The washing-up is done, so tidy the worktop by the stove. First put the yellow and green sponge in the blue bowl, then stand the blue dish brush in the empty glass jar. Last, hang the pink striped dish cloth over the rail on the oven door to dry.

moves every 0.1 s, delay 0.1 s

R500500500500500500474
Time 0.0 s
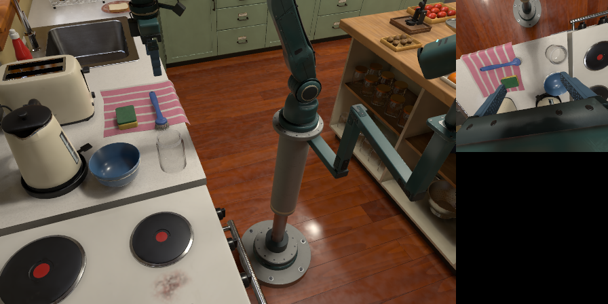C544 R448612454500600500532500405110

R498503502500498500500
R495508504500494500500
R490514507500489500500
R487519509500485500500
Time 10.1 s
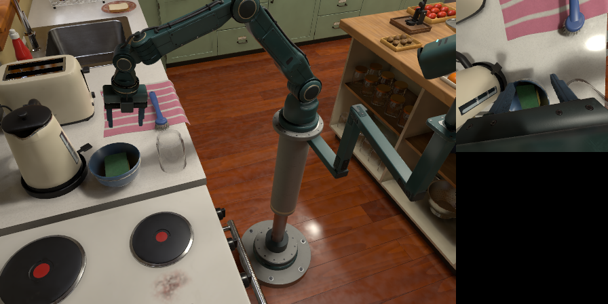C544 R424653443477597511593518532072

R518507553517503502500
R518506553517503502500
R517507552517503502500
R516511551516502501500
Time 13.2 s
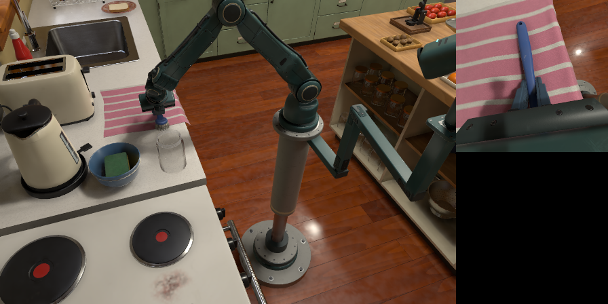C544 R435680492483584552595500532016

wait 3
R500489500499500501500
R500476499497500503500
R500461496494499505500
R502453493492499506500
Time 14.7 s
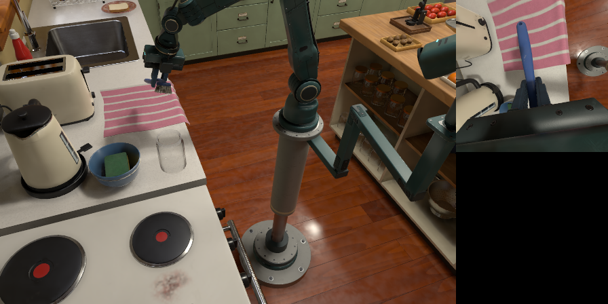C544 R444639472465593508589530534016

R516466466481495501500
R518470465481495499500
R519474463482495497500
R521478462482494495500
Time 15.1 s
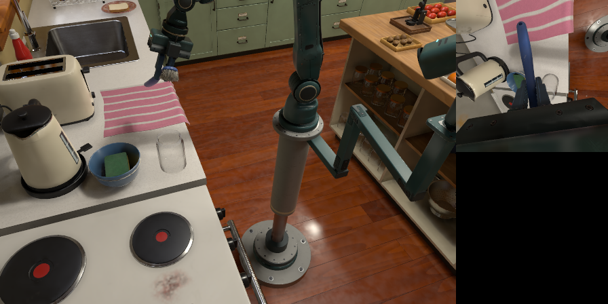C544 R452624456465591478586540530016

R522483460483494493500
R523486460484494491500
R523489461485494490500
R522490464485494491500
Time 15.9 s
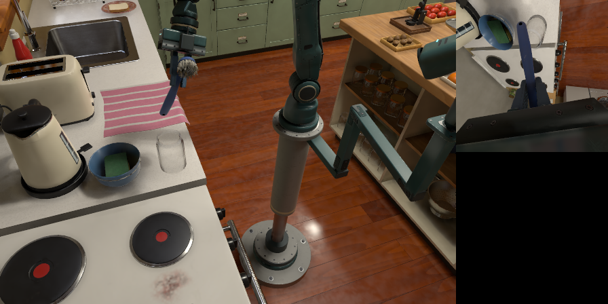C544 R467615432487582444589534529016

R500500499499500500500
hold
hold
R498498495499499497500
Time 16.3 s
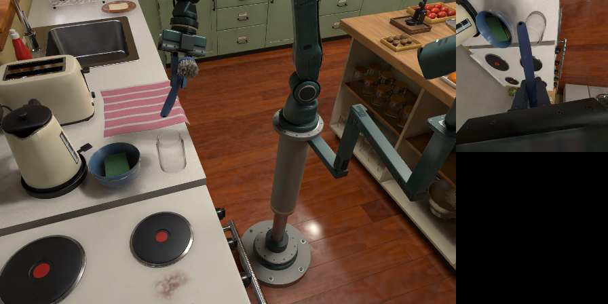C544 R467615431487582443590534529016

R497496489497498493500
R496494483495497489500
R496495480494497487500
R494507482494497486500
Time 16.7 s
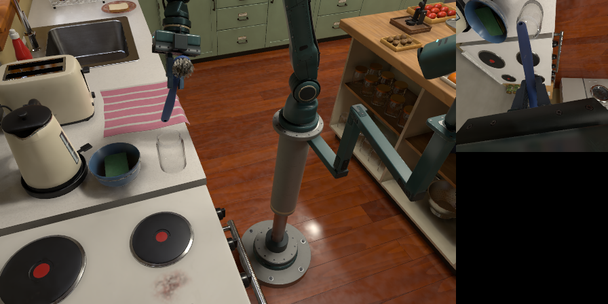C544 R465613425500579439592523530016

R493520487494498487500
R492530493496499490500
R493535497498499493500
R493537499499500494500
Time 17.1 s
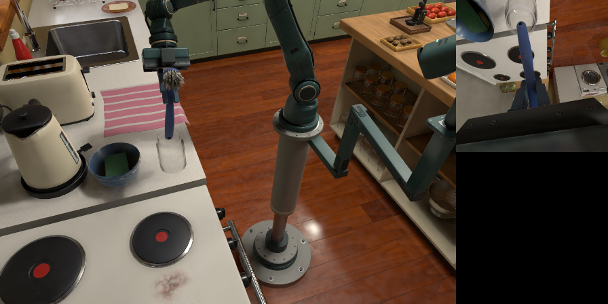C544 R463622421512575435594512531016

R493537500499500494500
R494533499499500495500
R495531498500500495500
R497525498
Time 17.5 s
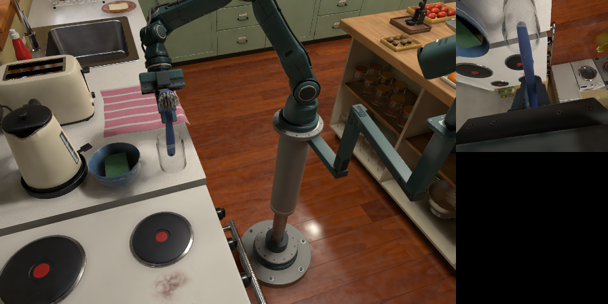C544 R460637421519572433595505531016

R498521497501500498500
R499517497501500498500
R499516497
R499509498
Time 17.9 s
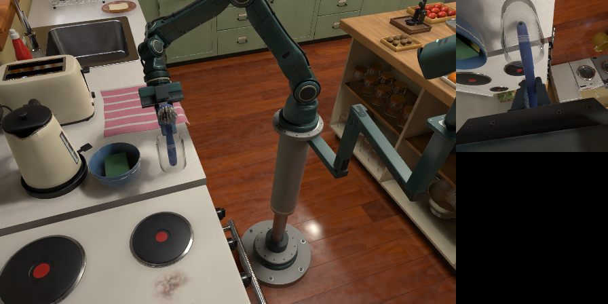C544 R459646420522572434595501532016

R500503499
hold
hold
R500502500500500500529
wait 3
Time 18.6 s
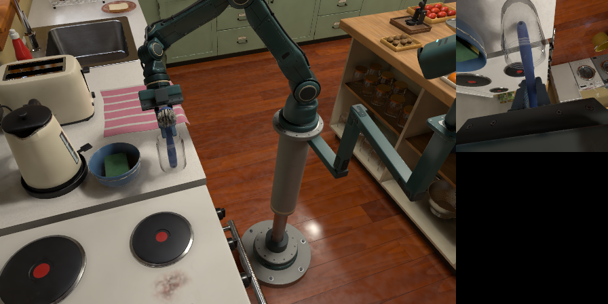C544 R459647419522572434595501532016

hold
hold
hold
hold
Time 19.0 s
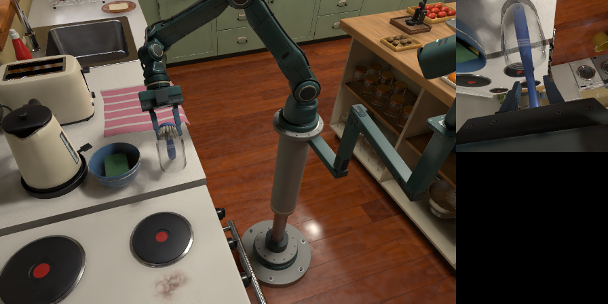C544 R459647419522572434595501532045

R496498511502500501507
R492496523504500503500
R486494535506500506500
R483494543507500508500
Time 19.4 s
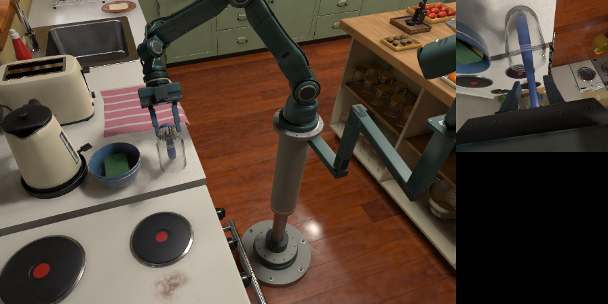C544 R458646424520574436595501532052

R479496549509500508500
R478501549510500506500
R475508548511501505500
R473514546511501504500
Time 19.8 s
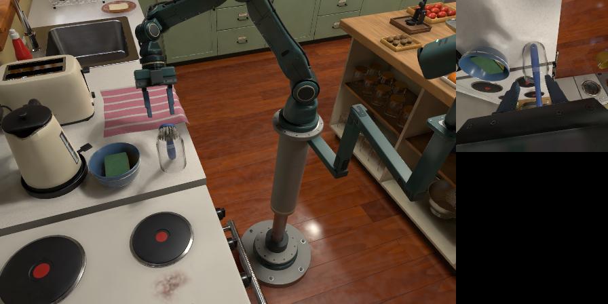C544 R450645443512583446594507532052

R471517545512501503500
R471518544513500502500
R471518544513500502500
R472519543513500503500
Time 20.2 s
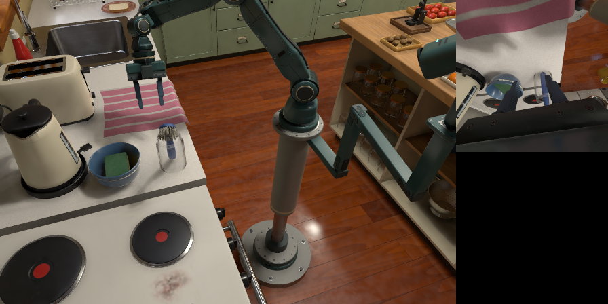C544 R438651462508591460594506533052

R471519544513501503500
R471518545513501503500
R471518545513501503500
R471518544513500503500
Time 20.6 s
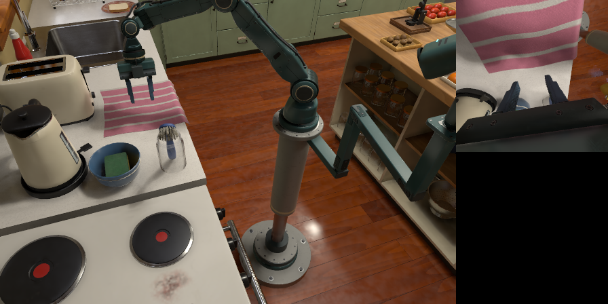C544 R427659480505597477594503533052

R471517543513500502500
R474516539512501502500
R479513531510501502500
R485509522507500502500
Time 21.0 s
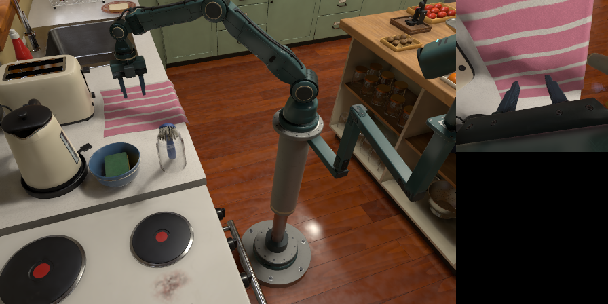C544 R414667500502600495595500532052

R491505511
R496502504502500501500
hold
hold
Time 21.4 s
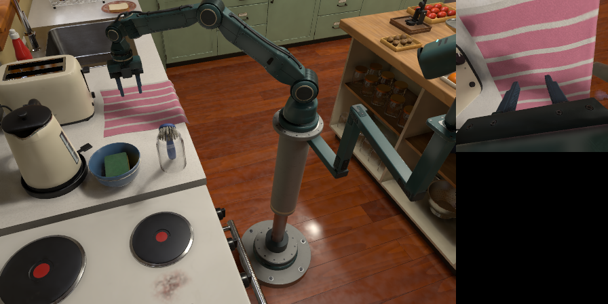C544 R411668504500600500595500532052

hold
R500511500
R500522500
R500530501
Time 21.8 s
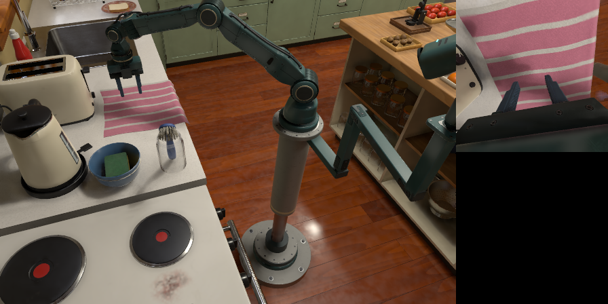C544 R411670504500600500595500532052

R499530501
R499525501
R499517500
R500508500
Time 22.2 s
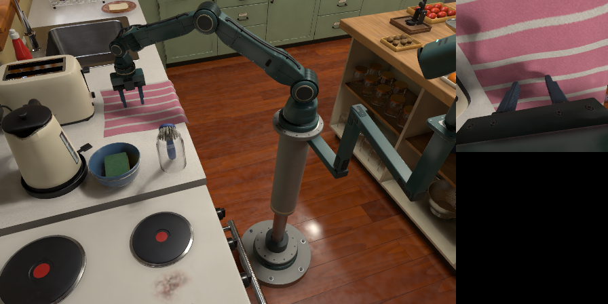C544 R411682504500600500595500532052

hold
hold
R501502500500500500490
R501502500500500500490
R500502500500500500490
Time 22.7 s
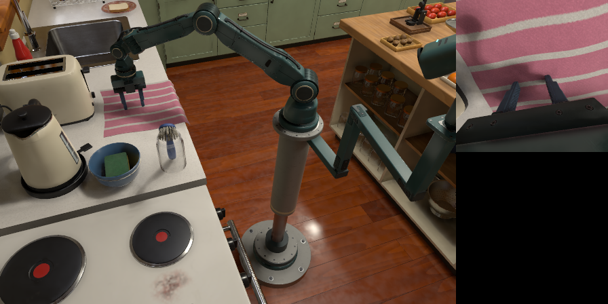C544 R411683504500600500595500532052

hold
R500502500500500500490
R501502500500500500490
R501502500500500500490
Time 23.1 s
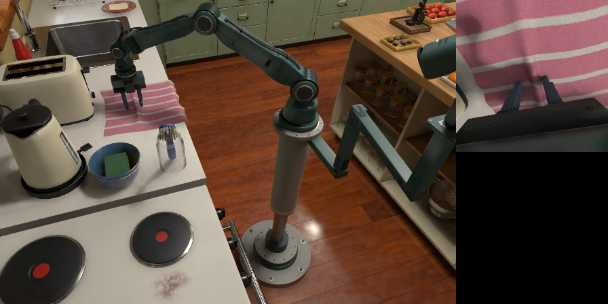C544 R411683504500600500595500532033

R500502500500500500490
R500502499500500500490
R500502499500500500490
R501502500500500500490
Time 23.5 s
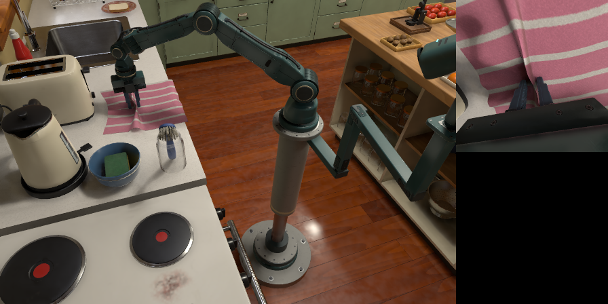C544 R411683504499600500595500532012

R500502500500500499494
R500502500500500499494
hold
hold
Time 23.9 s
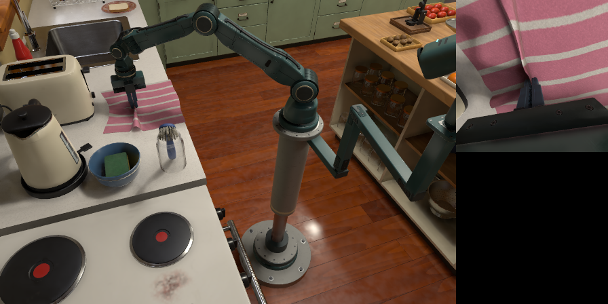C544 R411683504500600500595500532003

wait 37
R504490499499500501500
R509477499
R513461499500501502500
R516453499501502501500
R517447499501503502500
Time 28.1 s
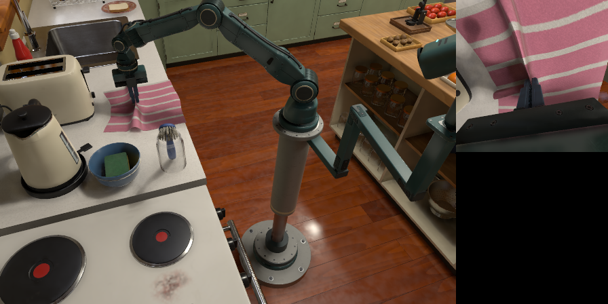C544 R415672504498600500595502531002

R518447499
R519447498500502501500
R520448496500503502500
R524450492499504502500
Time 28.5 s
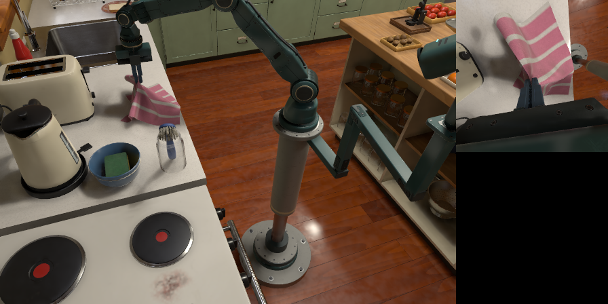C544 R421653504496600501596503529002

R528456487499505502500
R534463480499507501500
R538470473499508501500
R541480468498509501500
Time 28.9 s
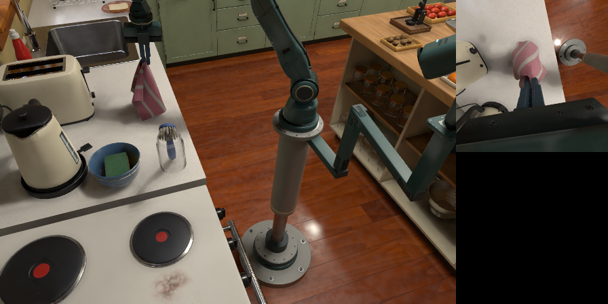C544 R433634498493600500598507521002

R543488465498509501500
R542496464498509501500
R541499463497510501500
R542500462497510501500
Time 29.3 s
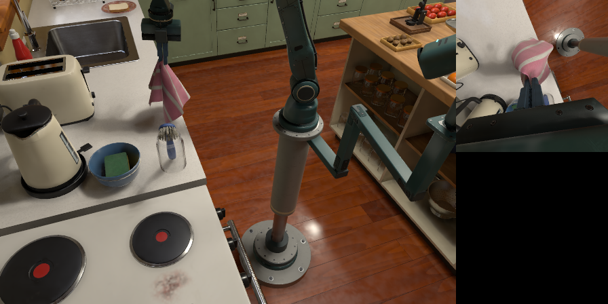C544 R450628484491600499599509508002

R542500461497510500500
R541500461497510500500
R541501462497510500500
R541503461497511500500
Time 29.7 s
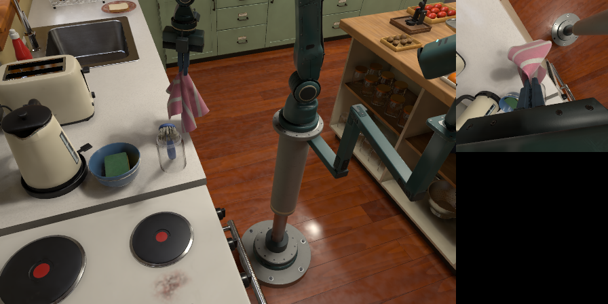C544 R467628468489599497599511493002

R540505461497511500500
R540508461497512499500
R538510461497513498500
R538513459496514498500
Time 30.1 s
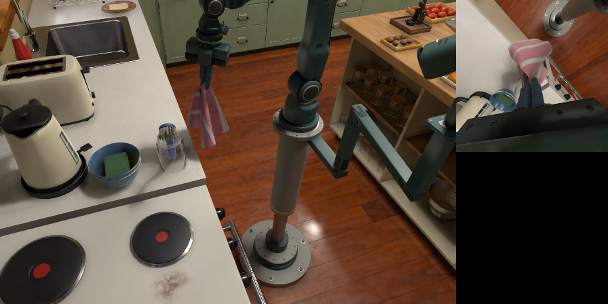C544 R486631450488599495596510474002

R537515459496514498500
R537517459496515497500
R535519459496515496500
R535520459496515496500
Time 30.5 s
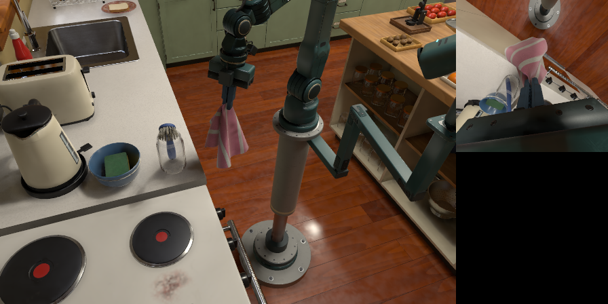C544 R502638434490599493589506454002

R534521459496516496500
R533521458495516497500
R533521457495516496500
R532521456495515496500
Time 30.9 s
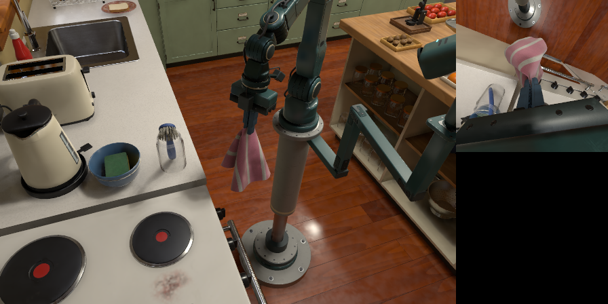C544 R514645419492599490578500438002

R529523454495515496500
R526523452494515496500
R524523451494515496500
R521524450494514496500
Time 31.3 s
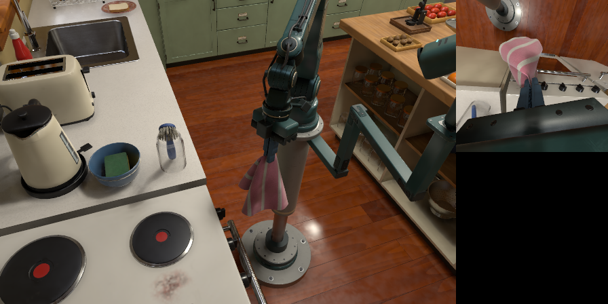C544 R526654401494599485563492423002

R519524450494514496500
R516523450493513497500
R514522452493512497500
R510519460494510497500
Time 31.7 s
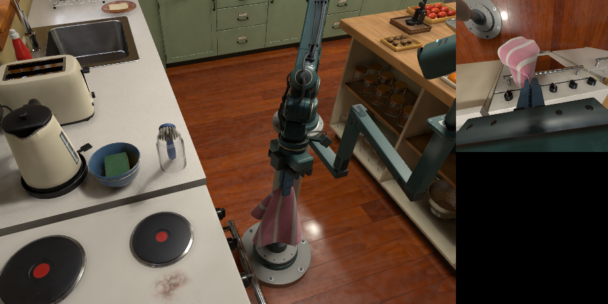C544 R534664381495597478545483413002

R506514471496508498500
R503507484
hold
hold
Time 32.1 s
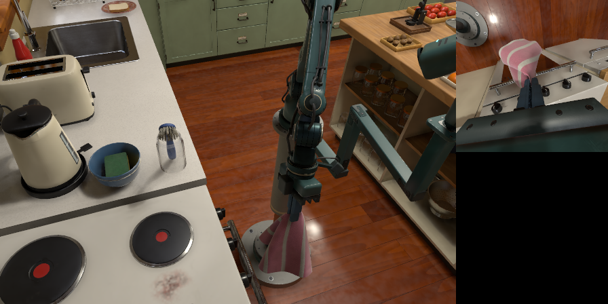C544 R538670369495596473535477409002

hold
hold
hold
hold
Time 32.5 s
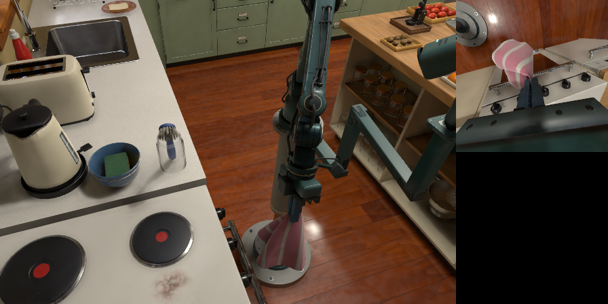C544 R538670368495596473535476409002

hold
hold
hold
R490501495500500501500
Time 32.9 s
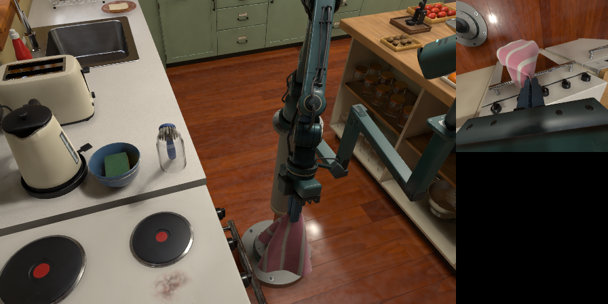C544 R538670368495596473535476409002

R478502491500500502500
R468502486501501503500
R463502484501501503500
R460503483501500504500
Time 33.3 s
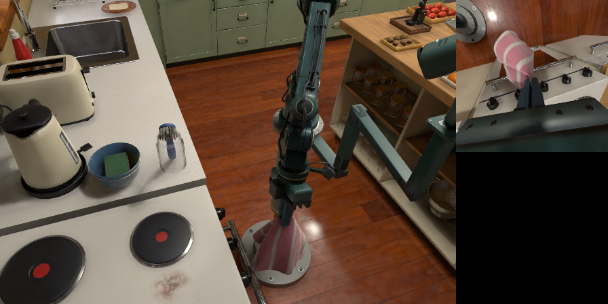C544 R530670365492596473535478409002

R460505483501500504500
R468514486500500505500
R478524490499500506500
R489531495498500507500
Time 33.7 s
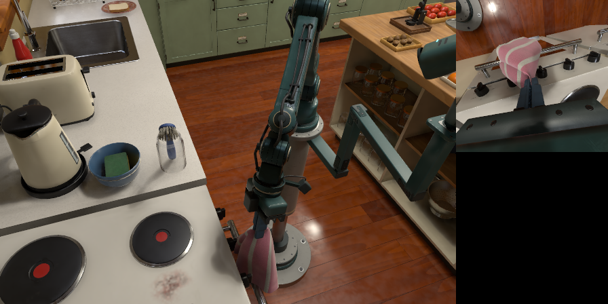C544 R515673358487596475536481409002

R496534499498501507500
R500534500498500507500
R501534500498500506500
R501533500498500506500
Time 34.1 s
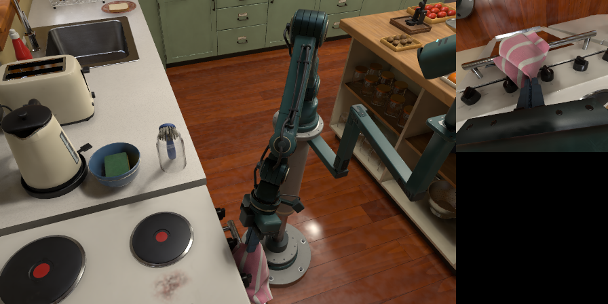C544 R511687357478594473537482409002

R501532501498500506500
R502529501498500505500
R502527501498500504500
R502525501499500503500
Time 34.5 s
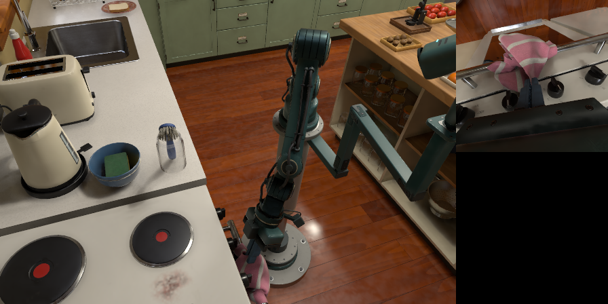C544 R512700357471591470539483409002

R502523501499500503500
R503522501499500503500
R502519501499500503500
R501512501
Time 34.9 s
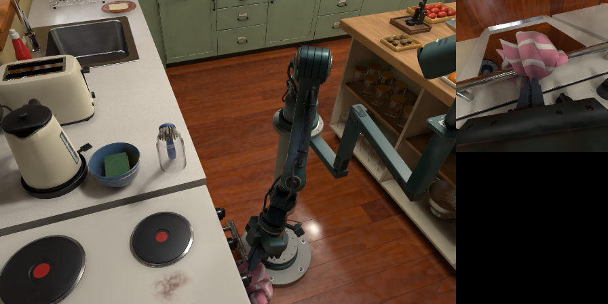C544 R513710358466589469540483410002

hold
hold
hold
hold
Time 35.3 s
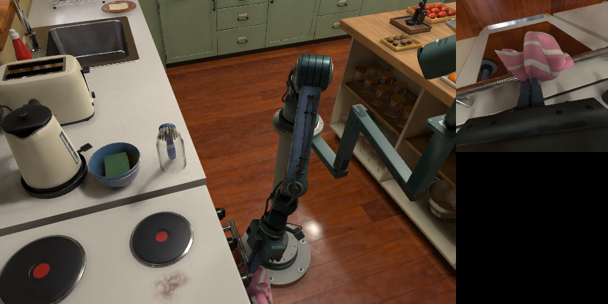C544 R513713358465588468540483410002

hold
hold
hold
hold
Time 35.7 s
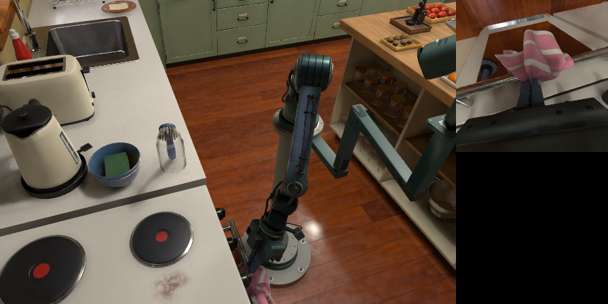C544 R513713358465588468540483410002

R500500499500500500540
R500500499500500500540
R500500500500500500540
R500500501500500500540
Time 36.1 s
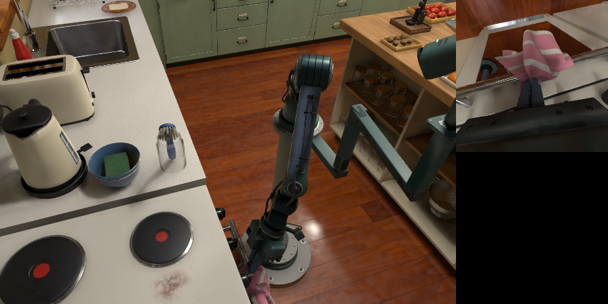C544 R513713358465588468540483410002

R500500500500500500540
R500500500500500500528
hold
hold
